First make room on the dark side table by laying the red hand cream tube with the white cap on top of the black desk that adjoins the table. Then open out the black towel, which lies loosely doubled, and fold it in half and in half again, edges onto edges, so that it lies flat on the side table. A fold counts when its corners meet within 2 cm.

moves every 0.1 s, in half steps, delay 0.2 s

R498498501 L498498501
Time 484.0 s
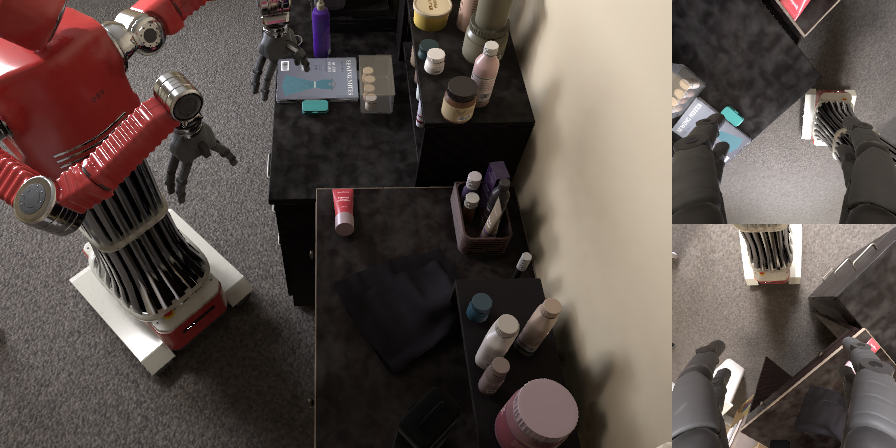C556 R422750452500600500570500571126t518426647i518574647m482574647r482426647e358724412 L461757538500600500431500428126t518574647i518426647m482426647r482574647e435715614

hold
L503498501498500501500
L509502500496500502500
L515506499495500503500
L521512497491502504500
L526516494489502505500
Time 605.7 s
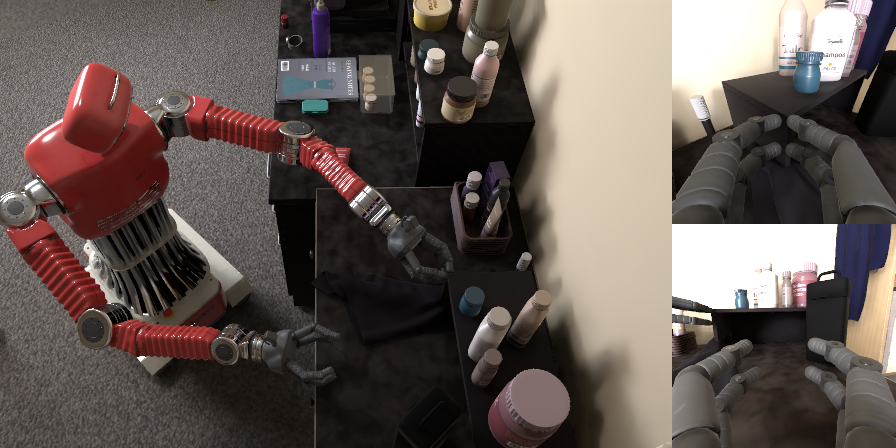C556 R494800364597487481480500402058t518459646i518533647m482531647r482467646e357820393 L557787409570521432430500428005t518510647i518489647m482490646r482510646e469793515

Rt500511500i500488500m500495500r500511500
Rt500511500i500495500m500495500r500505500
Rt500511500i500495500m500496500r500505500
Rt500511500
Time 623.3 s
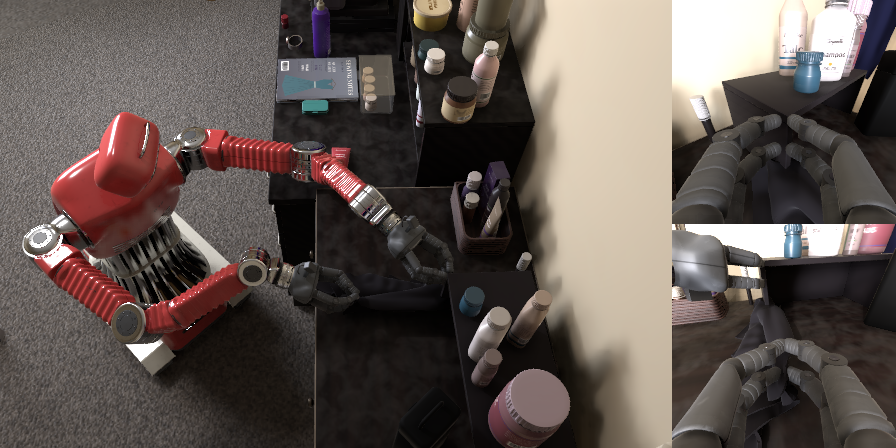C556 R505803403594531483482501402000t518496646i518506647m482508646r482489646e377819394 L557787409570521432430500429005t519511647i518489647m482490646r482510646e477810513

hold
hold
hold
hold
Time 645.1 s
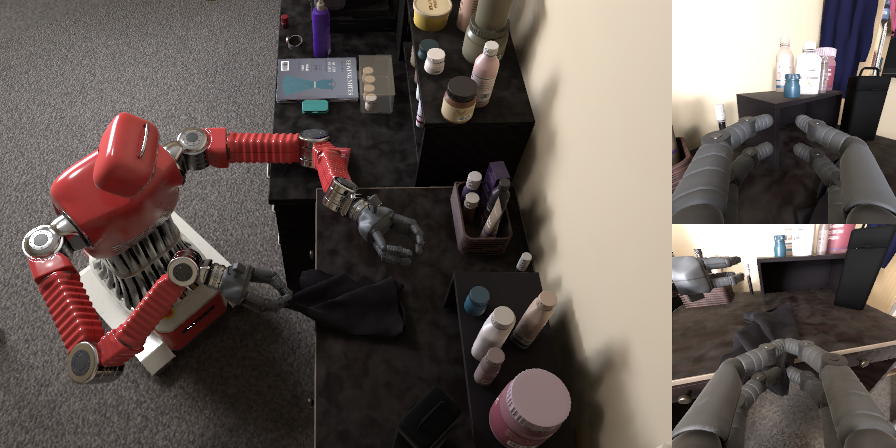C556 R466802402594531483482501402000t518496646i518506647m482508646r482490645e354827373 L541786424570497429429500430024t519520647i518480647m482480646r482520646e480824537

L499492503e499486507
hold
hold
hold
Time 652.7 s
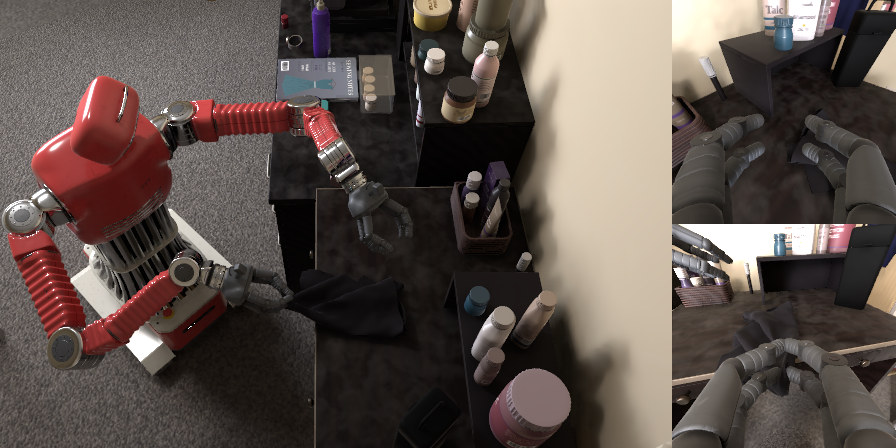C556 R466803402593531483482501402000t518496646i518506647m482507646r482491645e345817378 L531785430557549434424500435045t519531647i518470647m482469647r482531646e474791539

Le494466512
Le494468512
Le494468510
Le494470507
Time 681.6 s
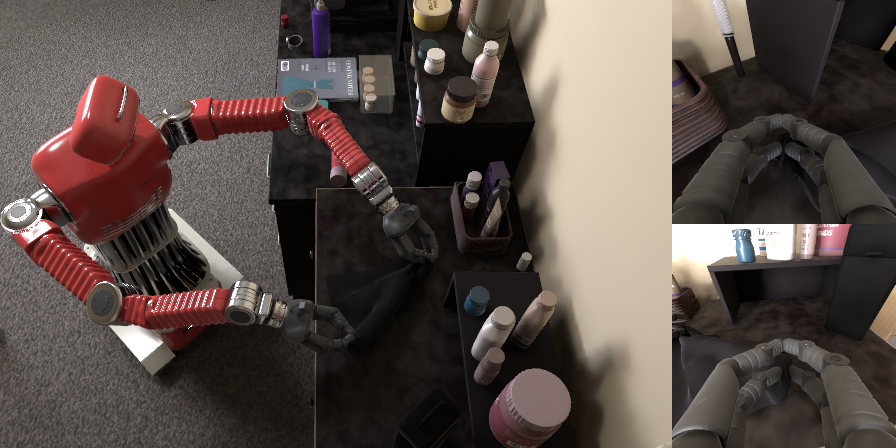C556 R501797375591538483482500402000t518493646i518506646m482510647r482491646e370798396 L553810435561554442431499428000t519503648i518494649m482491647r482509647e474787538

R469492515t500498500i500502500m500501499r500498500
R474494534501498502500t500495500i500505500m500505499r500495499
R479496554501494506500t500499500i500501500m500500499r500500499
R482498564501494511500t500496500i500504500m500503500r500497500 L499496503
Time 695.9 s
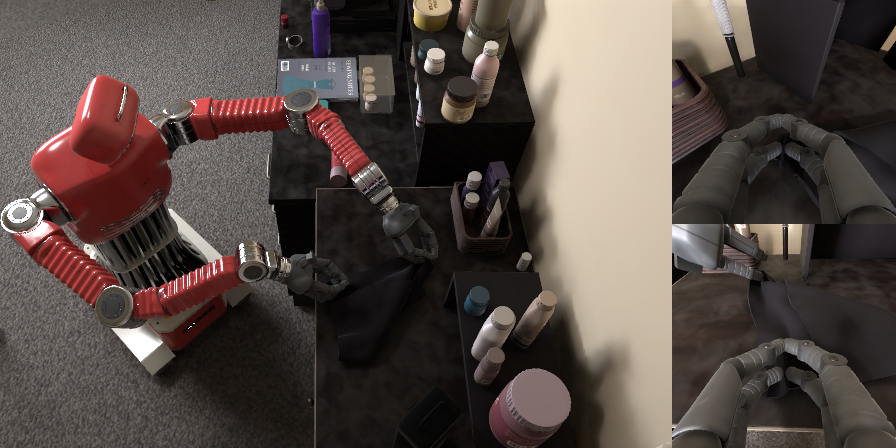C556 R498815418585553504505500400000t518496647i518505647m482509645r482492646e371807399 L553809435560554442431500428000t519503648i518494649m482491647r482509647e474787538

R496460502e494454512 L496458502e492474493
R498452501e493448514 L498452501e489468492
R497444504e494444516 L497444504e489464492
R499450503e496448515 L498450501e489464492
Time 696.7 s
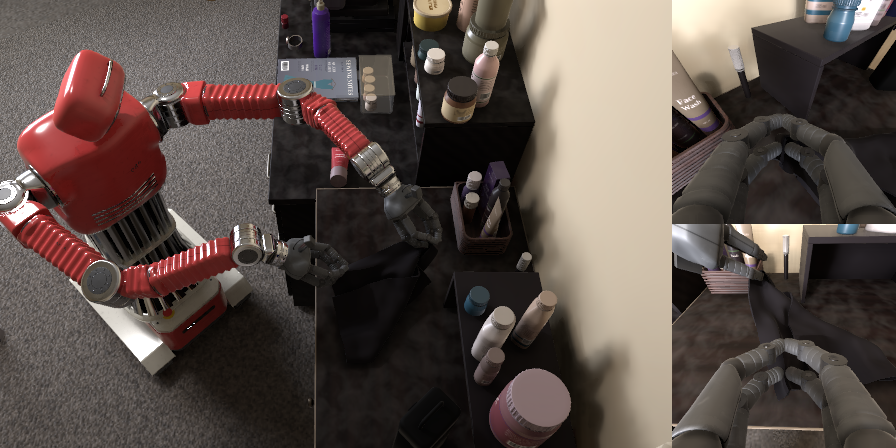C556 R498797419585553504505500400000t518496647i518505647m482509645r482492646e369786404 L553791435561554442431500428000t519503648i518494649m482491647r482509647e470774536

R500458500e497454517 L498458501e489462490
R501456502500500500500e498452519 L500454500e489460490
R497456504e497454517 L499456503e489462490
R497454499e497452517 L499454503e489460490
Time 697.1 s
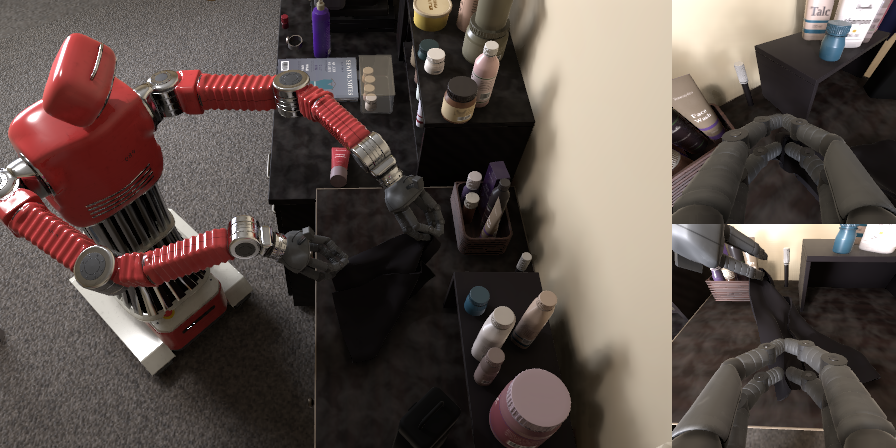C556 R498788418585552504505499400000t518496647i518505647m482509645r482492646e368776407 L553782435561553441431500428000t519503648i518494649m482491647r482509647e468765534

R498458501e497456517 L498460501e489462490
R498460501e497456517 L498460501e489460490
R498458501e497454517 L498458501e488460488
R498452501e498450519 L498452501e487458486
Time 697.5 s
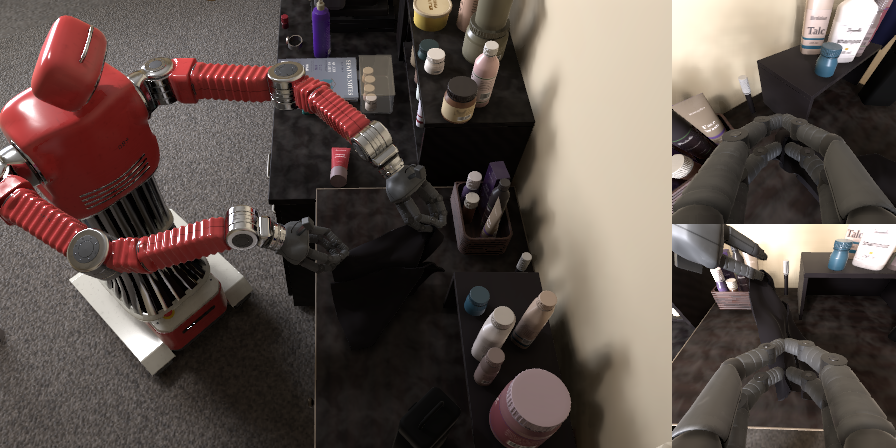C556 R498779418585552504505499400000t518496647i518505647m482509645r482492646e367765411 L553773435561553441431500428000t519503648i518494649m482491647r482509647e465756532

R498454501e500452518 L498454501e487456486
R498456501e500452518 L499456503e488456488
R499456503e500452520 L498454501e487456486
R498452501e500450520 L498452501500500500500e486456484
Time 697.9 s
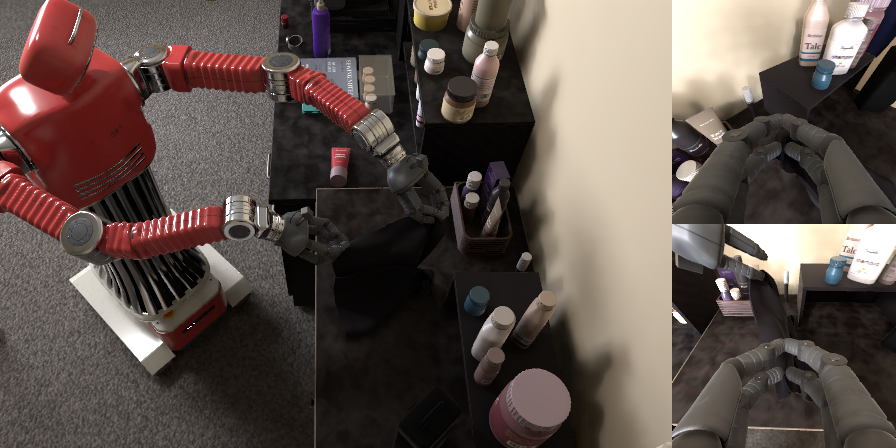C556 R498770418585552504505499400000t518496647i518505647m482509645r482492646e367755415 L553764435561553441431500428000t519503648i518494649m482491647r482509647e462747529

R498454501e500452520 L498454501e486456484
R498456501e500452520 L498456501e487456486
R498454501e501450521 L498456501e486456484
R498454501e501450521 L498454501e487456482
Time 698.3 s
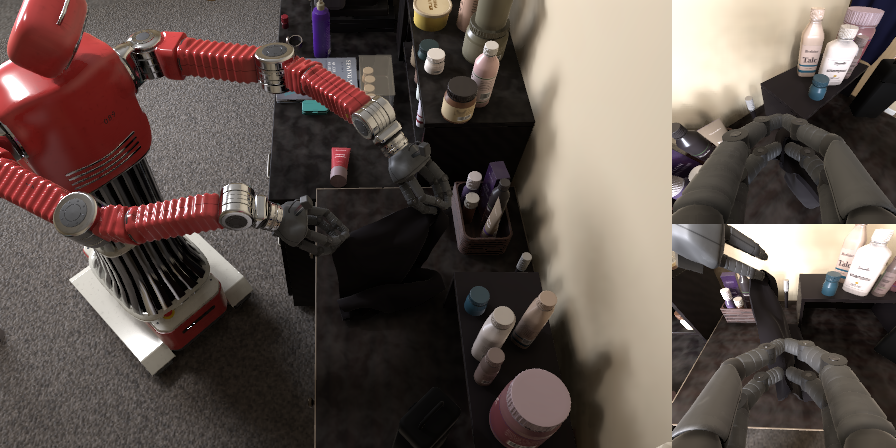C556 R498760418585552504505499400000t518496647i518505647m482509645r482492646e367744419 L553754435561553441431500428000t519503648i518494649m482491647r482509647e460737527

R498454501e503452521 L499454503500500500500e485454483
R498458501501500502500e503452521 L498460501e485456483
R498466501e503458521 L498466501e488460484
R500472500e501464517 L498472501502500499500e489468485
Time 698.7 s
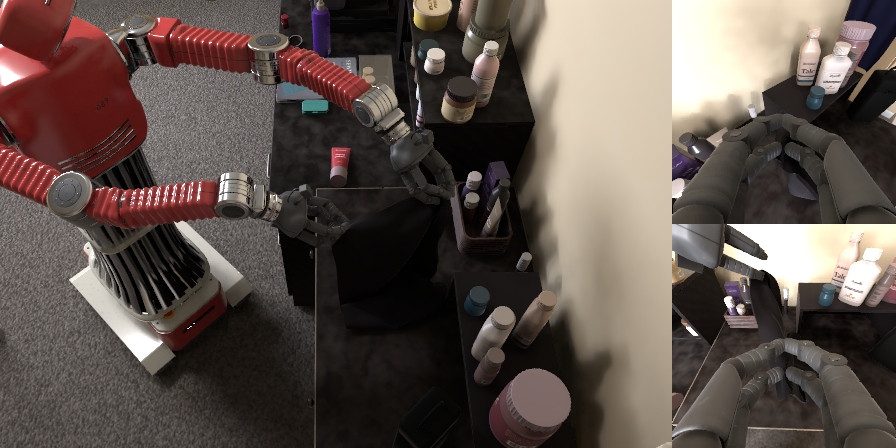C556 R498751418585552504505499400000t518496647i518505647m482509645r482492646e367733423 L553745435561553441431500428000t519503648i518494649m482491647r482509647e457727523

R500480500e501476511 L498480501e492478488
Re501486506 Le495490494
L499494503500500500500
hold
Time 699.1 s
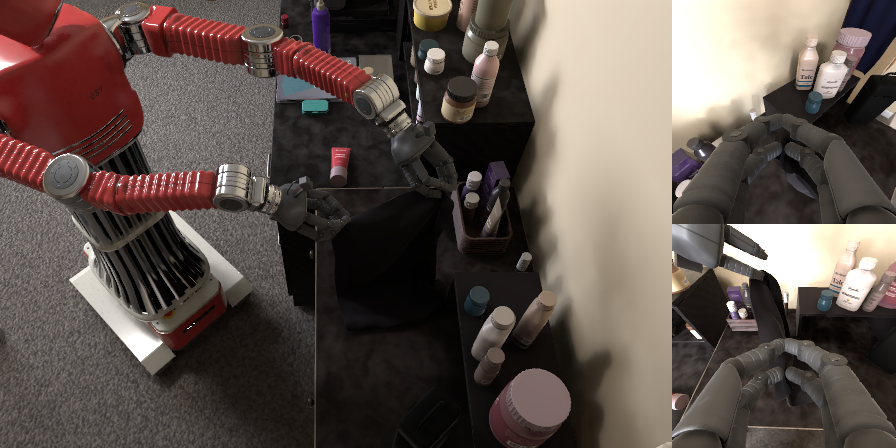C556 R498746418585553504505500400000t518496647i518505647m482509645r482492646e367725427 L553740435561554442431500428000t519503648i518494649m482491647r482509647e454720521

hold
L498492501
hold
hold
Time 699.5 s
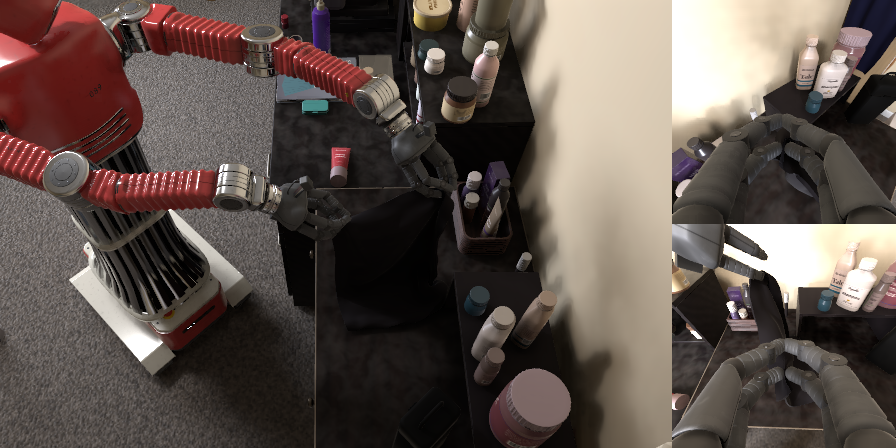C556 R498746418585553504505500400000t518496647i518505647m482509645r482492646e368724428 L553740435561554442431500428000t519503648i518494649m482491647r482509647e454720520

hold
hold
hold
hold
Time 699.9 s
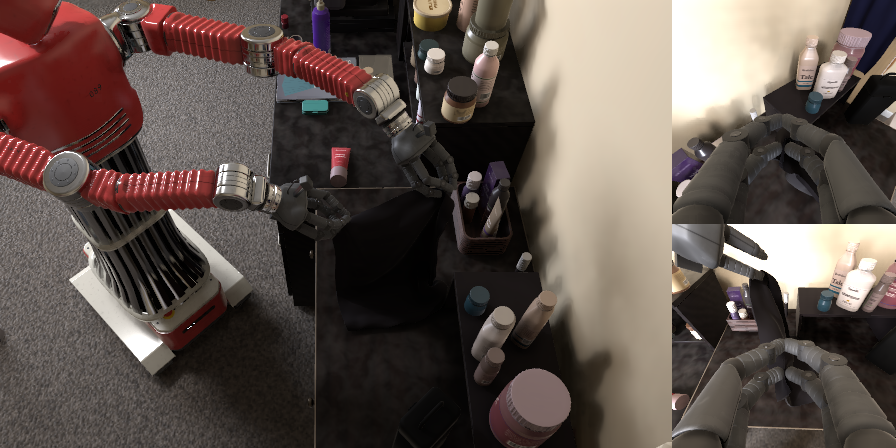C556 R498745418585553504505500400000t518496647i518505647m482509645r482492646e367724428 L553740435561554442431500428000t519503648i518494649m482491647r482509647e454719520

hold
hold
hold
hold
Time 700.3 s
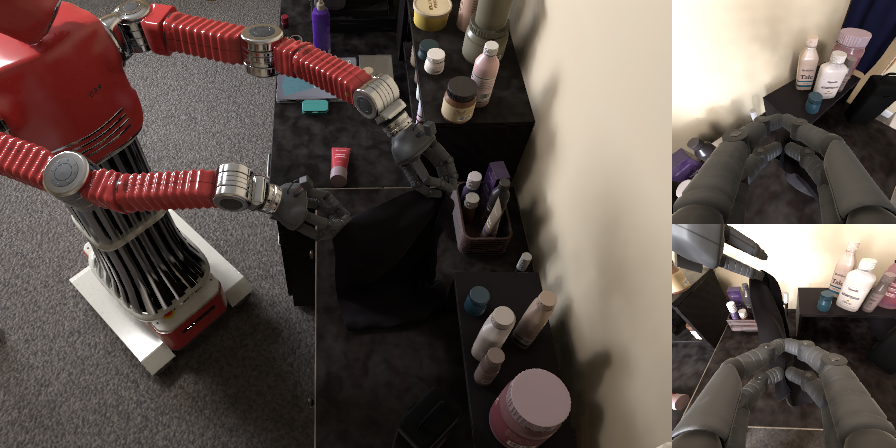C556 R498745418585553504505500400000t518496647i518505647m482509645r482492646e367724428 L553740435561554442431500428000t519503648i518494649m482491647r482509647e454719520

hold
hold
hold
hold
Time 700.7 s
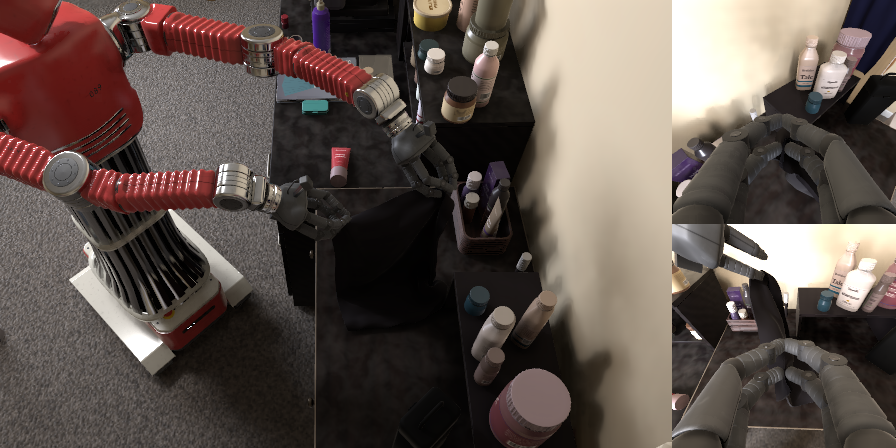C556 R498745418585553504505500400000t518496647i518505647m482509645r482492646e367724428 L553740435561554442431500428000t519503648i518494649m482491647r482509647e454719520

hold
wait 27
R494490507502502499500 L495488504
R488482512 L491482509498500501500
R484476517501500497500 L488478512497502499500
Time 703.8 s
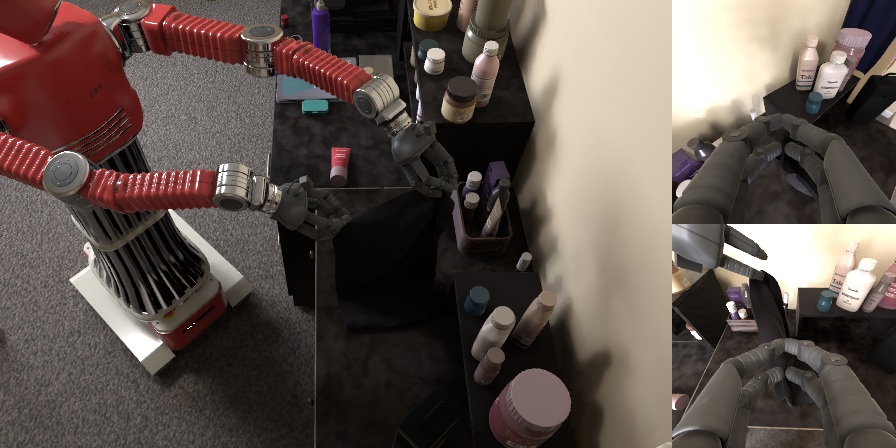C556 R498745418585553504505500400000t518496647i518505647m482509645r482492646e367724428 L553740435561554442431500428000t519503648i518494649m482491647r482509647e454719520

R484472518 L484478514
R483468521501500497500 L483474515499504498500
R483462526500500496500 L482468518497504499500
R481460529500500496500 L481464520496504497500
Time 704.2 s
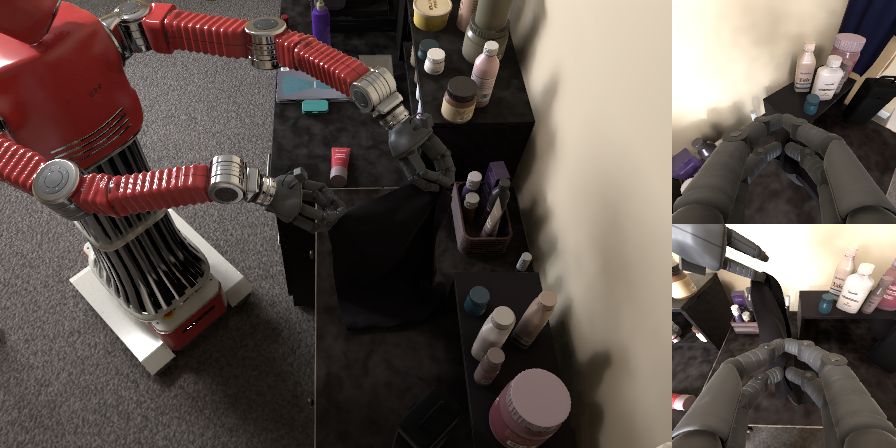C556 R495741421585552504504501400000t518496647i518505647m482509645r482492646e364723422 L551736437560553441430499428000t519503648i518494649m482491647r482509647e457719527

R481456535500498496500 L482460522496504497500
R485456538 L488460526496504497500
R486454540500500496500 L493460528496504497500
R489454543500500496500 L495462531496506497500
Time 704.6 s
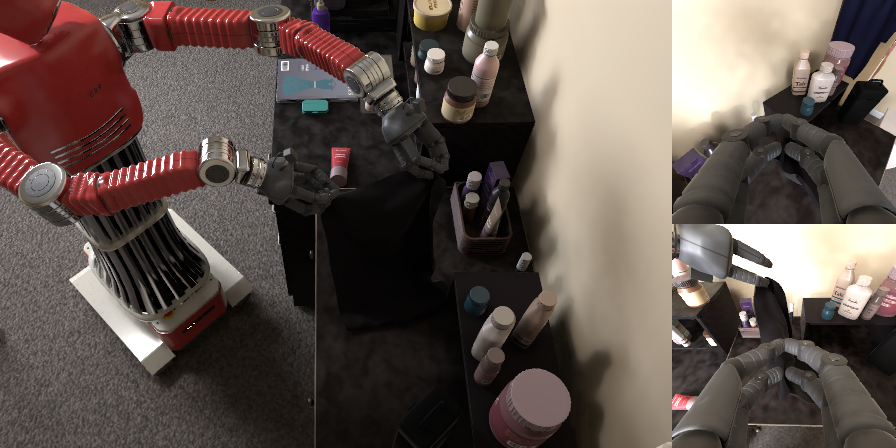C556 R492733427587549504505501400000t518496647i518505647m482509645r482492646e361720416 L547729440560551438428499430000t519503648i518494649m482491647r482509647e459717537

R492454544501498497500 L495460531
R492454548501496497500 L496460533496504497500
R492454548500496496500 L496458537496504497500
R494454547500496496500 L495460540496504497500
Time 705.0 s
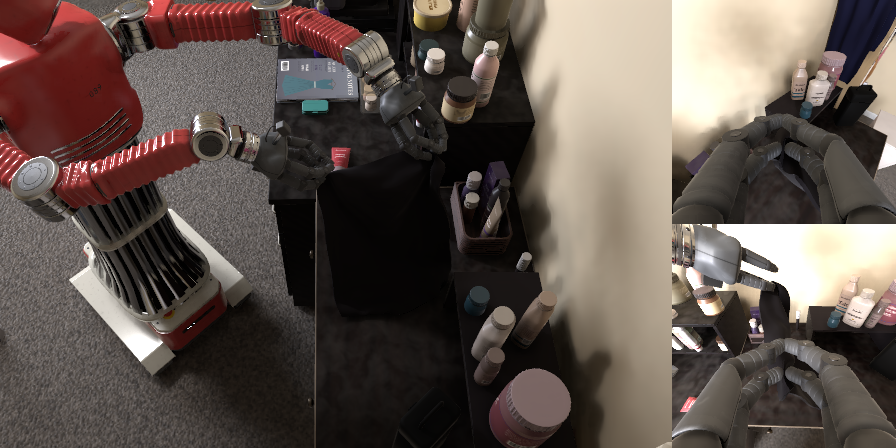C556 R490724436588547505505501400000t518496647i518505647m482509645r482492646e360715417 L546721447559548435426499433000t519503648i518494649m482492647r482509647e460716544

R495456551501496497500 L495462540496506497500
R496458553501496497500 L496464542496506497500
R495458551500496496500 L498462543496504497500
R494460549500496496500 L498464543498504496500
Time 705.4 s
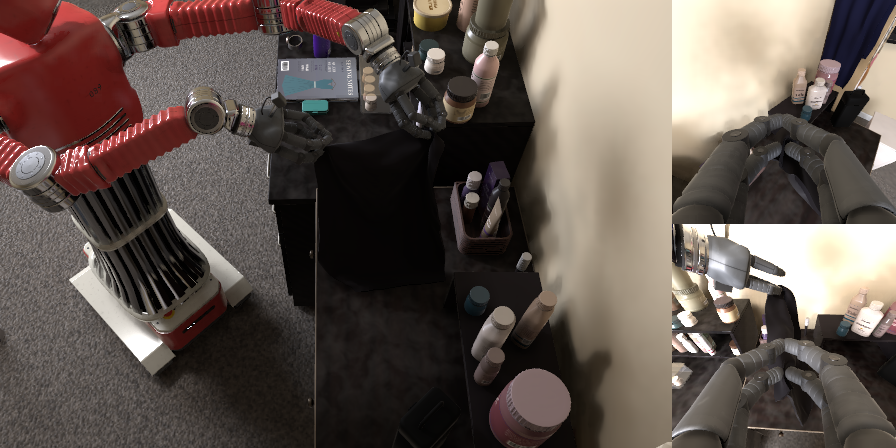C556 R489714446589545508508501400000t518496647i518505647m482509645r482492646e361710419 L546713455557545432424499435000t519503648i518494649m482492647r482509647e460714552

R494460549500496496500 L497464541496504497500
R494464549501496497500 L498466543496504497500
R495464551501496497500 L497466546496506497500
R495464551500496496500 L496468544
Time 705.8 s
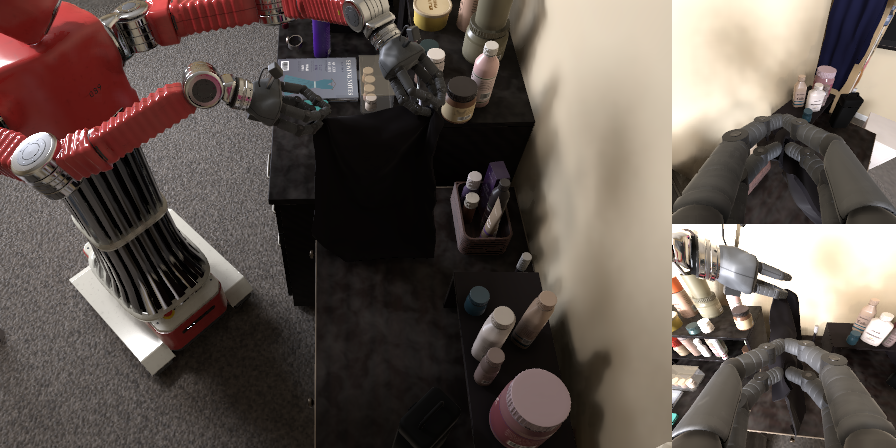C556 R488706457590542510511501401000t518496647i518505647m482509645r482492646e362706423 L545706463556542429422499438000t519503648i518494649m482492647r482509647e460714559

R495466551500496496500 L499470545497504499500
R497472550500494496500 L497474541497504499500
R499476545 L499476540499504498500
R498478543499496498500 L499478536498504496500
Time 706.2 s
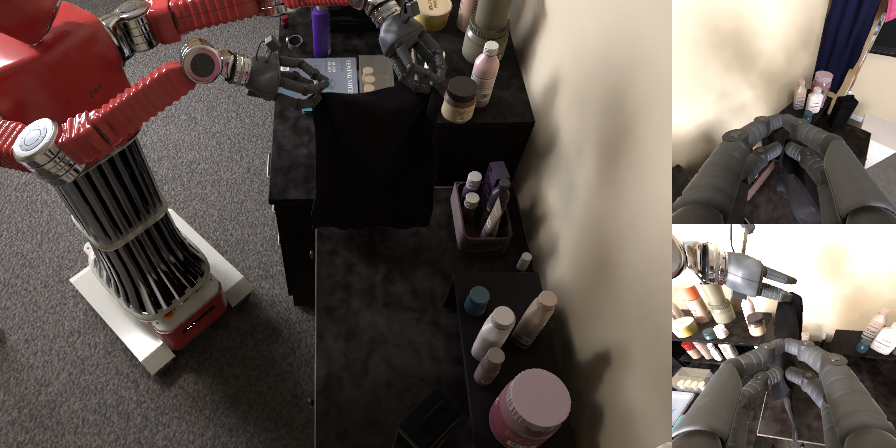C556 R488699469591540513514501401000t518496647i518505647m482509645r482492646e364702428 L545699473554540426420499440000t519503648i518494649m482492647r482509647e459713565

R498478538501496497500 L498480534497504499500
R498480532 L498482528
R497484526499498498500 L498484523499502498500
R499486521499498498500 L498486519499502498500
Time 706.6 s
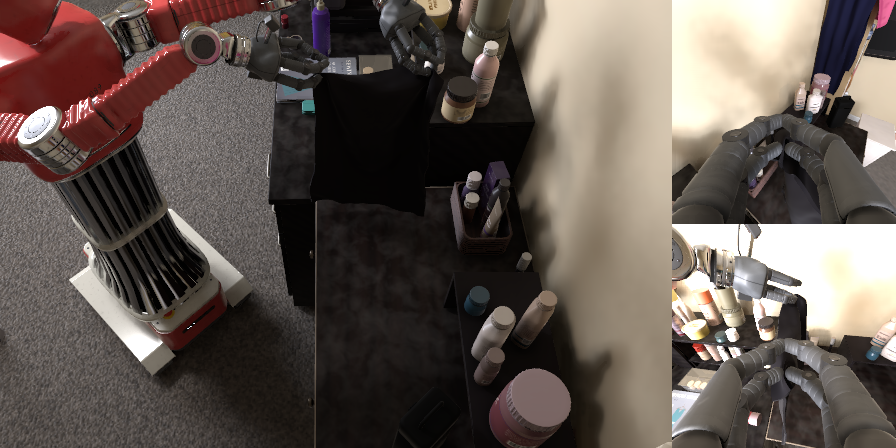C556 R488695478591538516517501402000t518496647i518505647m482509645r482492646e365700434 L545695481553538424418499443000t519503648i518494649m482492647r482509647e458713570

R498488519 L498490514
L500492509
R497494504
hold
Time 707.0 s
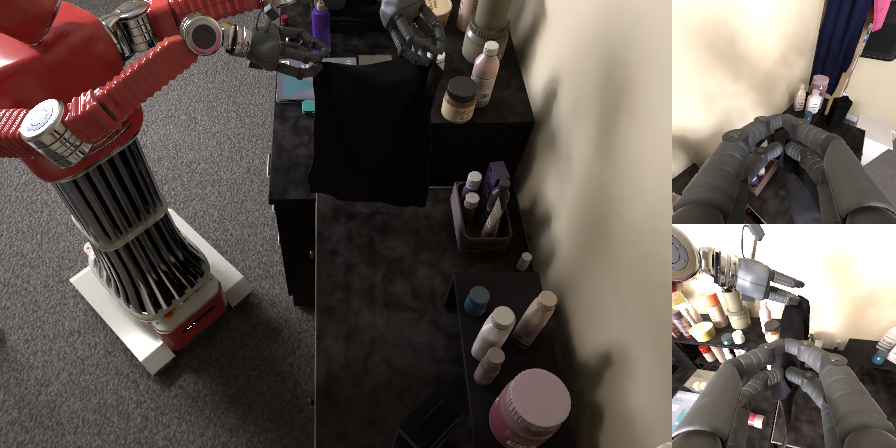C556 R488693483591538517519501402000t518496647i518505647m482509645r482492646e366698436 L545693485552538423417499444000t519503648i518494649m482492647r482509647e458713572

hold
L496496502
R498496501
hold
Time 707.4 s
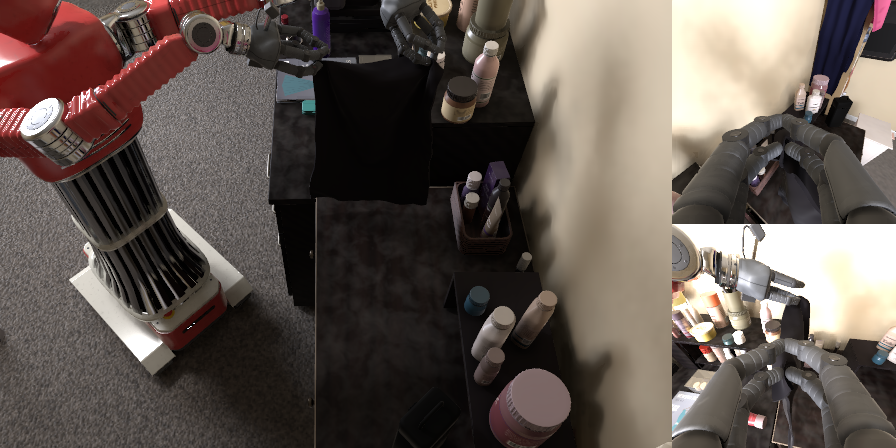C556 R488692483591538517519501402000t518496647i518505647m482509645r482492646e366698437 L545693485552538423417499444000t519503648i518494649m482492647r482509647e458713572

hold
hold
hold
hold
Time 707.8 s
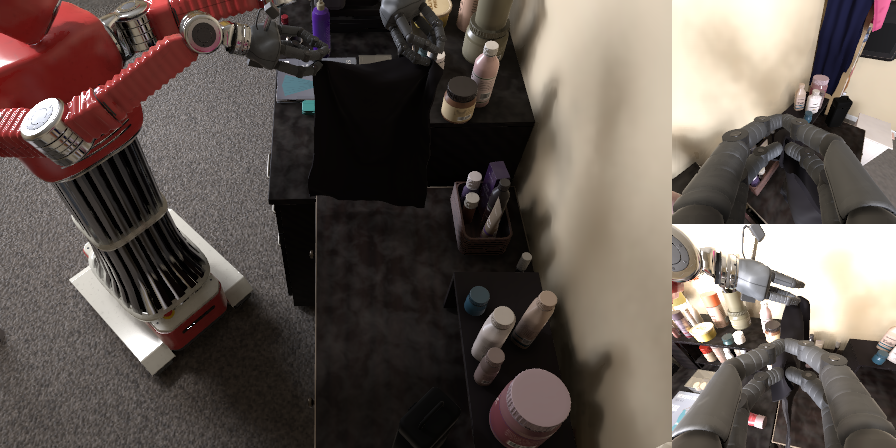C556 R488692483591538517519501402000t518496647i518505647m482509645r482492646e366698437 L545693485552538423417499444000t519503648i518494649m482492647r482509647e458713572

hold
hold
hold
hold
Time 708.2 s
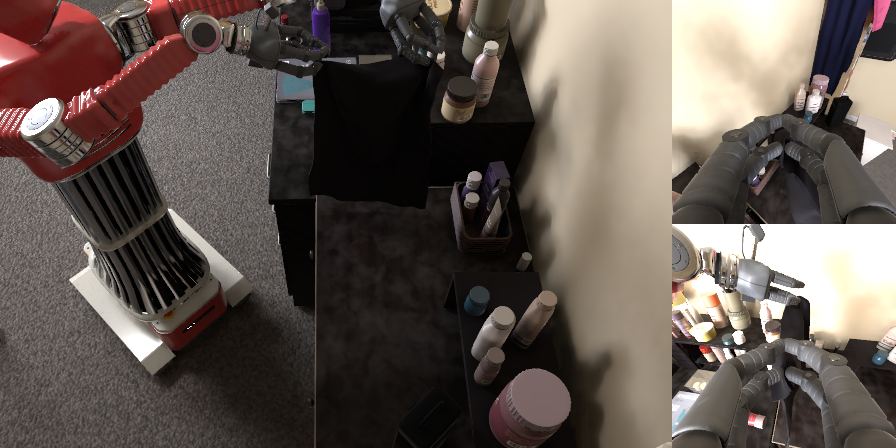C556 R488692483591538517519501402000t518496647i518505647m482509645r482492646e366698437 L545693485552538423417499444000t519503648i518494649m482492647r482509647e458713572

hold
hold
hold
hold
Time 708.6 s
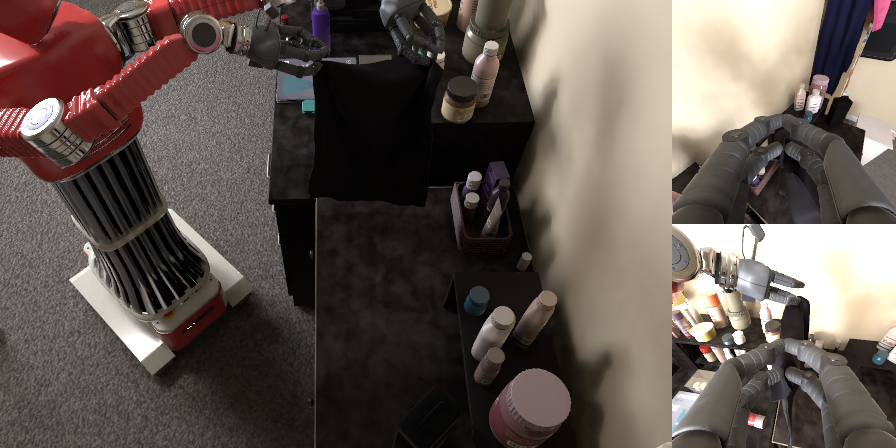C556 R488692483591538517519501402000t518496647i518505647m482509645r482492646e366698437 L545693485552538423417499444000t519503648i518494649m482492647r482509647e458713572

hold
hold
hold
hold
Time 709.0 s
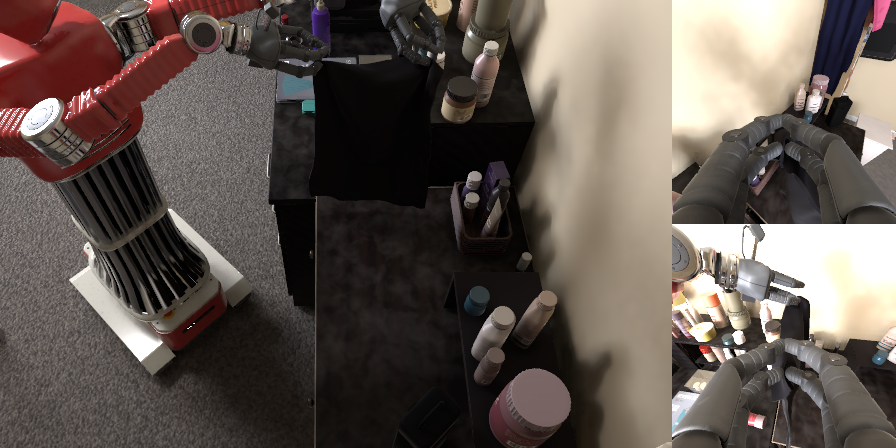C556 R488692483591538517519501402000t518496647i518505647m482509645r482492646e366698437 L545693485552538423417499444000t519503648i518494649m482492647r482509647e458713572

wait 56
R499498507 L499496507
R499500512500498500500 L500500513
R499502516 L500502518
R500504518500496500500 L499504521
R500508520 L500506522
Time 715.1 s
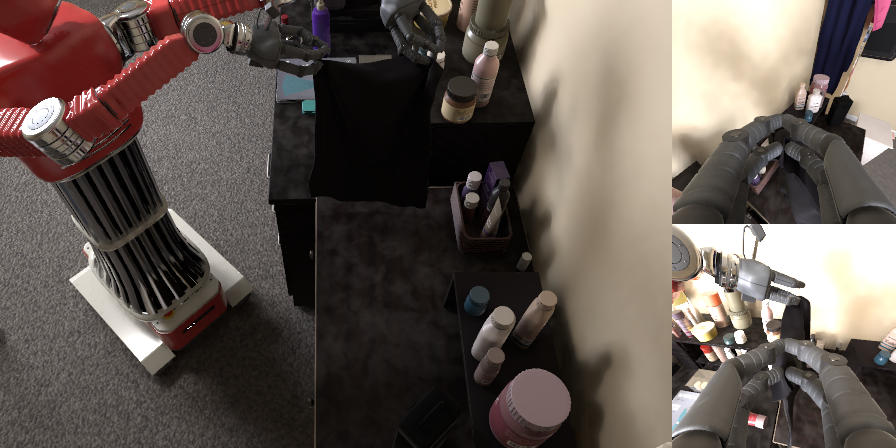C556 R488693484591538518519501402000t518496647i518505647m482509645r482492646e366698437 L546694487552538423417499444000t519503648i518494649m482492647r482509647e458713573

R500510520499498498500 L500510522
R500514518499498498500 L499514521
R501516515 L501518521
R502522514 L502524519
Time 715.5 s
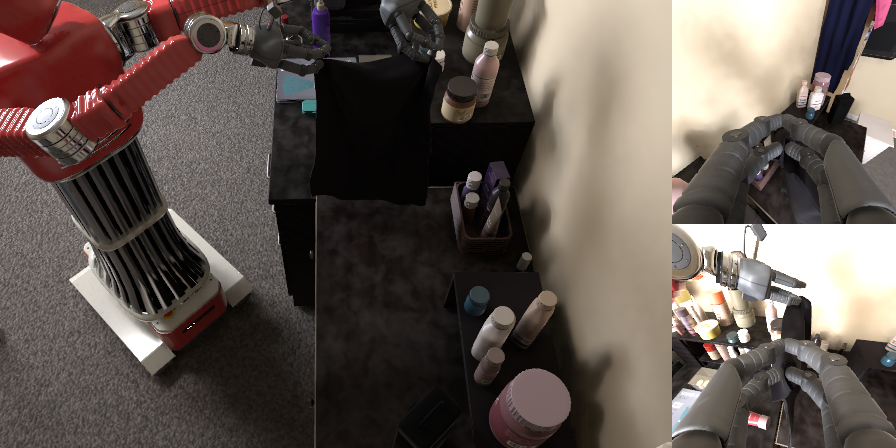C556 R488696488591537520521500402000t518496647i518505647m482509645r482492646e367700438 L546697491552538423417499444000t519503648i518494649m482492647r482509647e457715576

R504530514 L501530517
R504528509 L501528511
R503524501 L501524502
R500518487501500502500 L499516485
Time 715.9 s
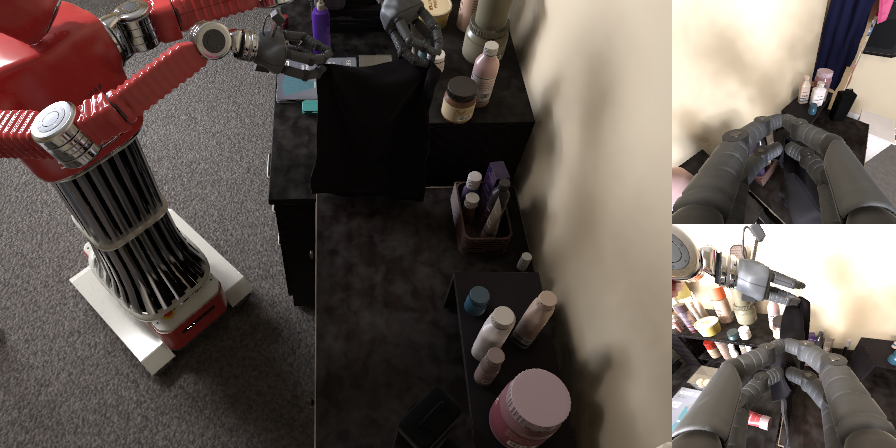C556 R490702491591537520522500402000t518496647i518505647m482509645r482492646e368702439 L547703495552538423418499443000t519503648i518494649m482492647r482509647e456718581

R500514471 L500514471
R498510463499502503500 L502510462503498501500
R496508464 L501506460
R497506466501502502500 L497506461501498502500
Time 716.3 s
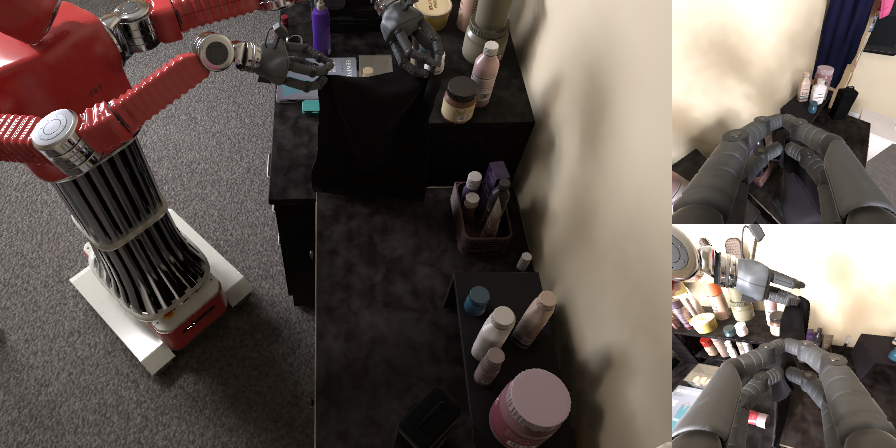C556 R490707487590538520521501402000t518496647i518505647m482509645r482492646e368705436 L547708490552538424418499443000t519503648i518494649m482492647r482509647e456720580

R499506470501504502500e499504489 L496508464501498502500e504492480
R499506470498506501500 L496506464
R498504468498506501500 L497502466502498499500
R499504470 L500502467
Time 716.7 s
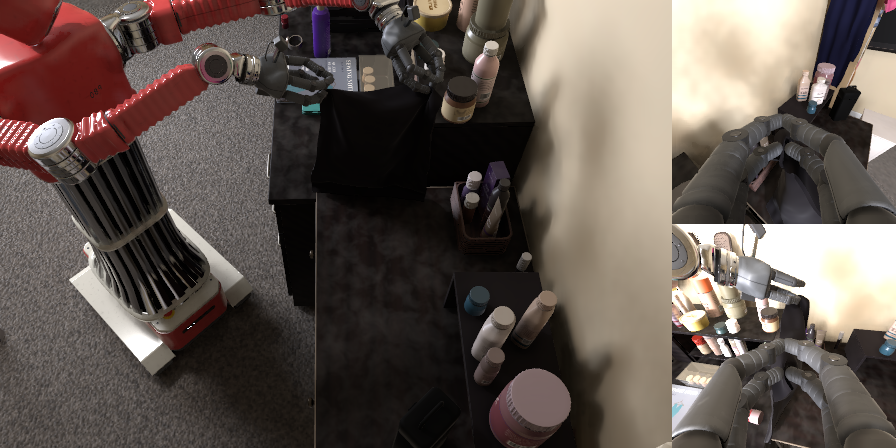C556 R490710479590539518519501402000t518496647i518505647m482509645r482492646e367707432 L547711482553540425418499442000t519503648i518494649m482492647r482509647e458719575

R500510471501504502500 L500506467500498500500
R500512471 L501510469501498502500
R498512472498504501500 L499510470
R498514472498504501500 L497514470500498500500
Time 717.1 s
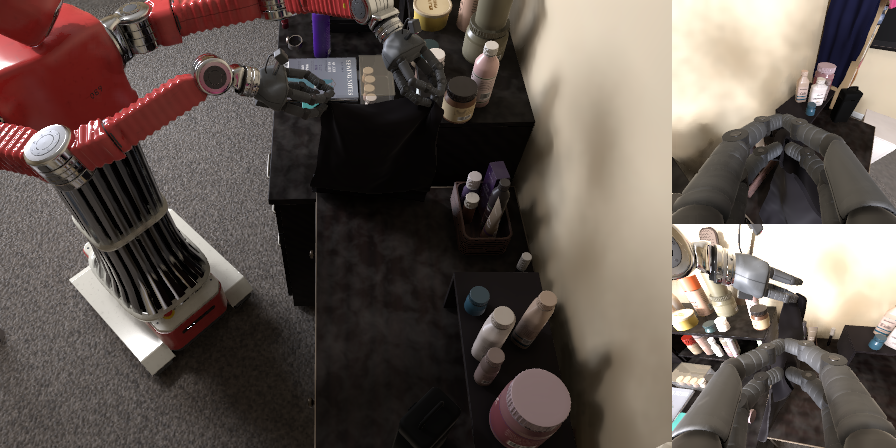C556 R490712472590540515515501401000t518496647i518505647m482509645r482492646e366708429 L547713474554540426419499441000t519503648i518494649m482492647r482509647e459719570

R500516476501504502500 L498516472500498500500
R501520475 L501520473502498499500
R501522473500502500500 L499520474502498499500
R500520471498504501500 L498520472501498502500
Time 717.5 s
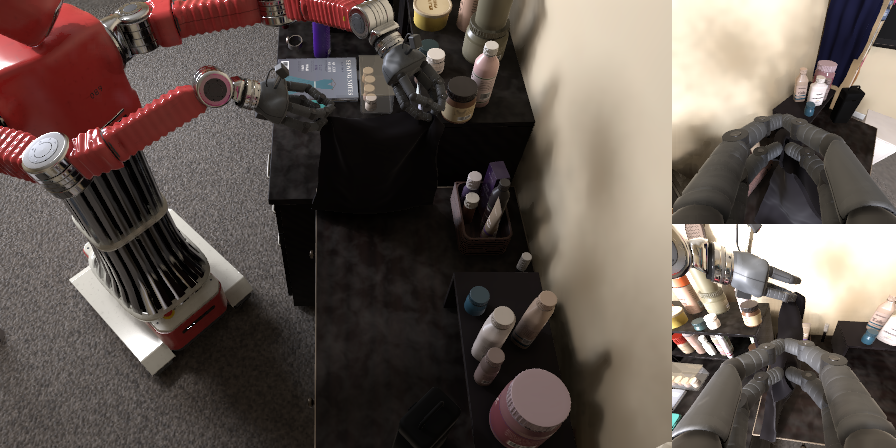C556 R491716466590541512513501401000t518496647i518505647m482509645r482492646e365710426 L548717467554541427420499440000t519503648i518494649m482492647r482509647e460719565

R498518472 L499520474500498500500
R497520475500502500500 L500522476500498500500
R499524474501504502500 L500524476
R499522474 L499522474500498500500
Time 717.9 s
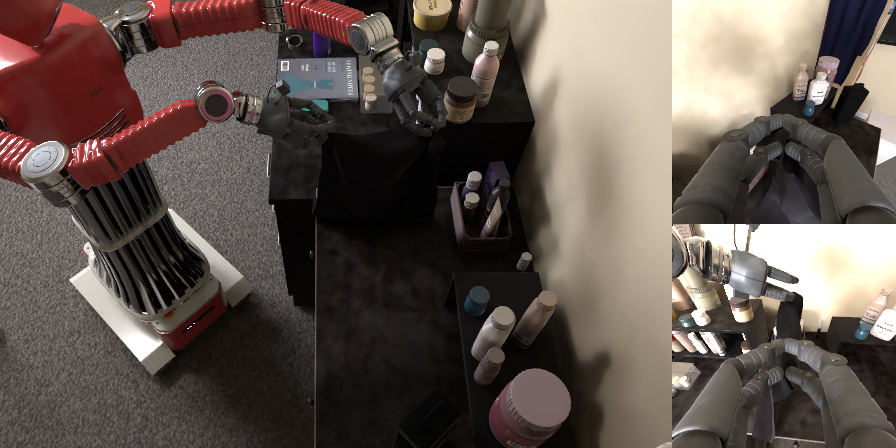C556 R491721459590542510511500401000t518496647i518505647m482509645r482492646e363713423 L548722461555542428421499439000t519503648i518494649m482492647r482509647e460720560

R500522476500502500500 L499520474500496500500
R500522476500502500500 L499520474
R498522477498504501500 L499522474
R499522479 L500522476501498502500
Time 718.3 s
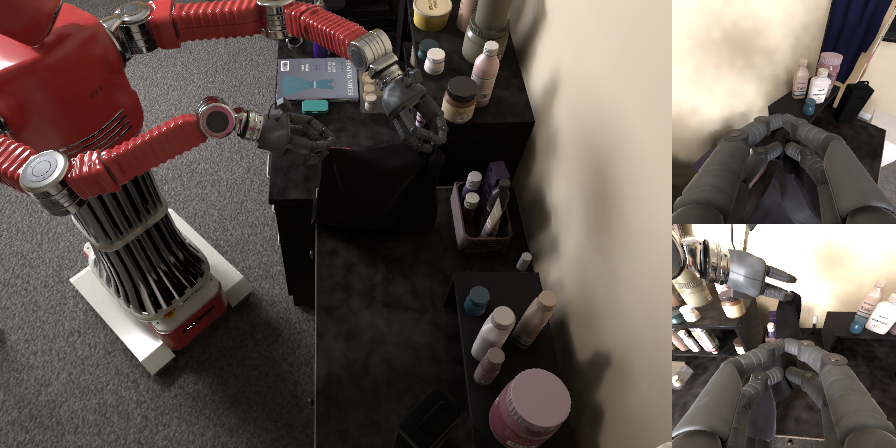C556 R491727453590542508509501400000t518496647i518505647m482509645r482492646e362716420 L548728455557542429422499437000t519503648i518494649m482492647r482509647e461722556

R500522480501502502500 L499520479
R498520481501502502500 L498520477502498499500
R499518483500502500500 L500518480
R498516486500502500500 L499516483
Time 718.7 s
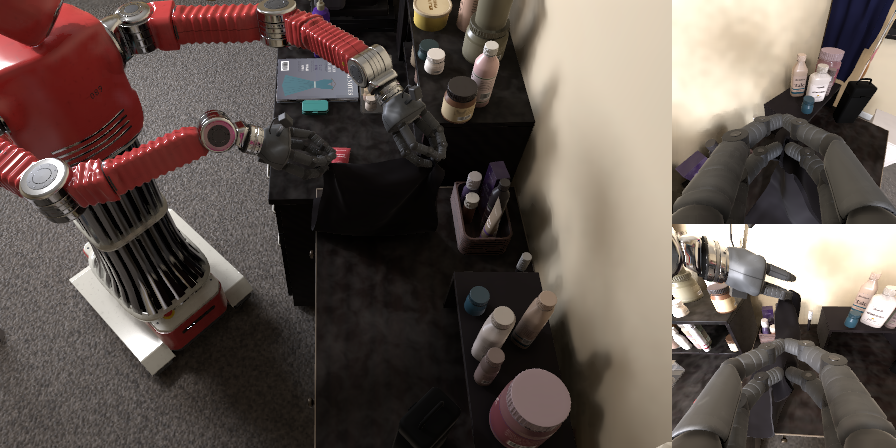C556 R491733448590543506507501400000t518496647i518505647m482509645r482492646e362719418 L548733449557543430423499436000t519503648i518494649m482492647r482509647e461723551

R498514486500502500500 L498512487
R498510490 L498506490
R497506495 L497504493500498500500
hold
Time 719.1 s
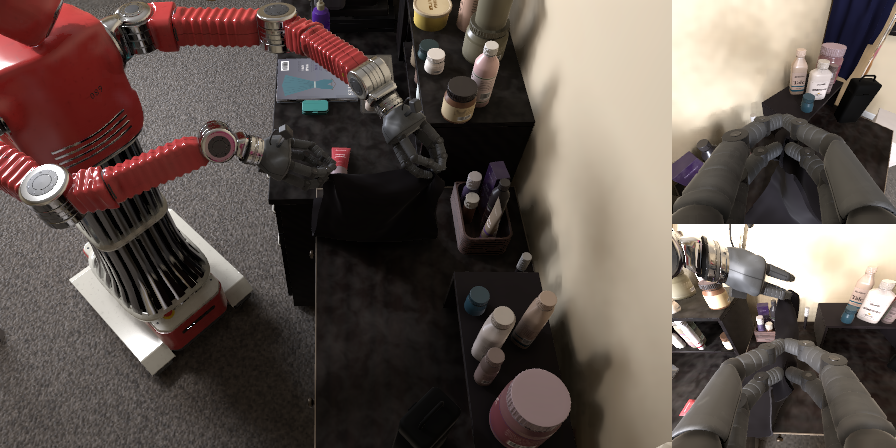C556 R491737444590543505505501400000t518496647i518505647m482509645r482492646e361721416 L548737446557544431423500436000t519503648i518494649m482492647r482509647e461725547

R498498501
L499496503
hold
hold
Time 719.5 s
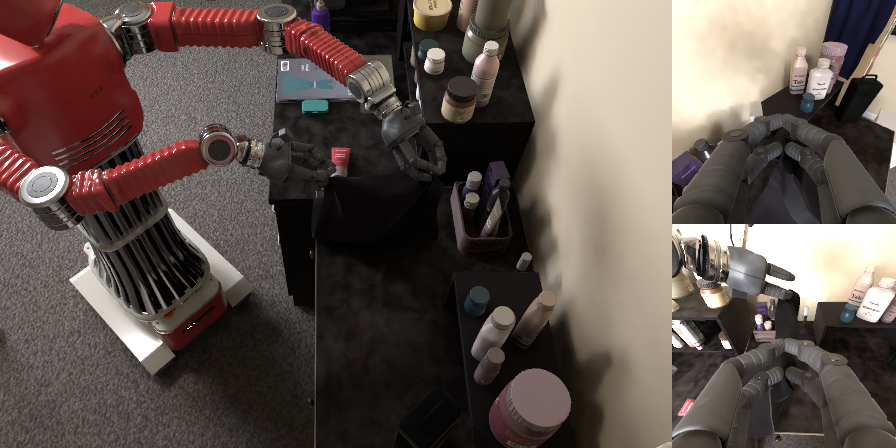C556 R491738444590543505505501400000t518496647i518505647m482509645r482492646e360722416 L548738445558544431424500435000t519503648i518494649m482492647r482509647e461725547

hold
hold
hold
hold
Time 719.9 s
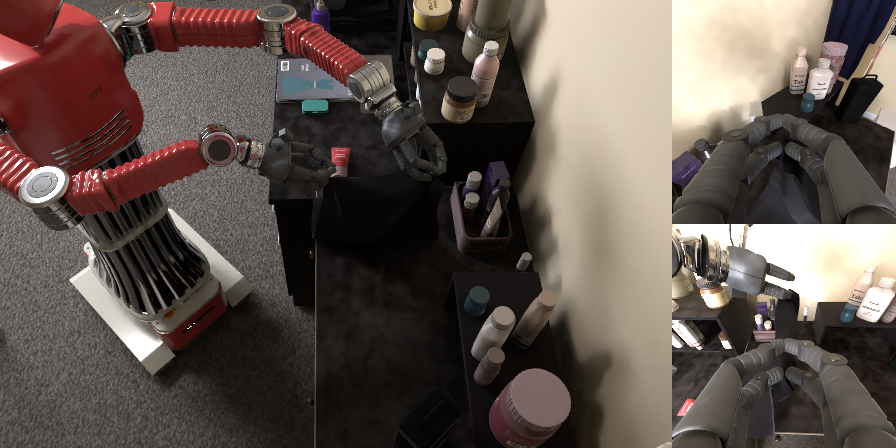C556 R491738444590543505505501400000t518496647i518505647m482509645r482492646e360722416 L548738445558544431424500435000t519503648i518494649m482492647r482509647e461725547

hold
hold
hold
hold
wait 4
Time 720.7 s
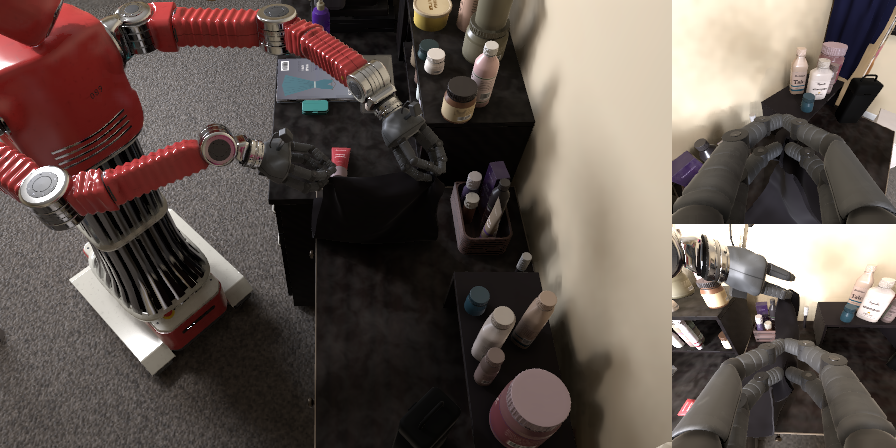C556 R491738444590543505505501400000t518496647i518505647m482509645r482492646e360722416 L548738445558544431424500435000t519503648i518494649m482492647r482509647e461725547

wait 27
R497506493500502500500 L498504492
R497516484 L498514481501498502500
R497526470499504503500 L494526469
R496532464 L494532463503496501500
